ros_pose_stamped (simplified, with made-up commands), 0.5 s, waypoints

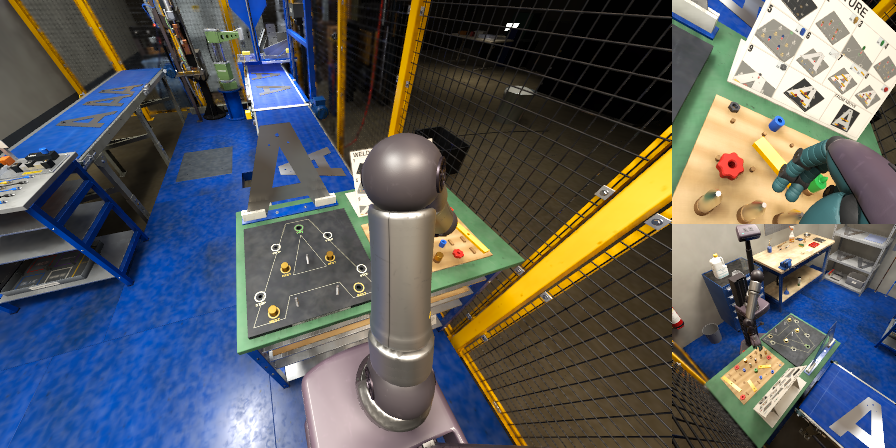R 437 -267 140, 0 0 -100, 95 -32 0, 38, tips 15 20 124, 24 73 126, 6 73 125, -10 40 66, -21 39 59. Base. Camera 19 130 758, 66 -20 -72, -29 -96 0
pose: {position: {x: 0.4366, y: -0.2668, z: 0.1398}, orientation: {x: -0.812, y: -0.583, z: 0.000, w: 0.001}}
gripper: {position: 0.0383}
thumb: {thumb_x: 0.0153, thumb_y: 0.0200, thumb_z: 0.1242}
index: {index_x: 0.0235, index_y: 0.0734, index_z: 0.1256}
middle: {middle_x: 0.0062, middle_y: 0.0733, middle_z: 0.1254}
ring: {ring_x: -0.0100, ring_y: 0.0403, ring_z: 0.0661}
little: {little_x: -0.0210, little_y: 0.0392, little_z: 0.0594}
base: {forward: 0.0000, left: 0.0000, turn_left: 0.000}

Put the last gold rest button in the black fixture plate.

pose: {position: {x: 0.3967, y: -0.3901, z: 0.1282}, orientation: {x: -0.804, y: -0.595, z: 0.001, w: 0.002}}
gripper: {position: 0.0384}
thumb: {thumb_x: 0.0154, thumb_y: 0.0199, thumb_z: 0.1242}
index: {index_x: 0.0235, index_y: 0.0735, index_z: 0.1256}
middle: {middle_x: 0.0061, middle_y: 0.0733, middle_z: 0.1254}
ring: {ring_x: -0.0100, ring_y: 0.0403, ring_z: 0.0662}
little: {little_x: -0.0210, little_y: 0.0397, little_z: 0.0587}
base: {forward: 0.0001, left: 0.0000, turn_left: 0.000}
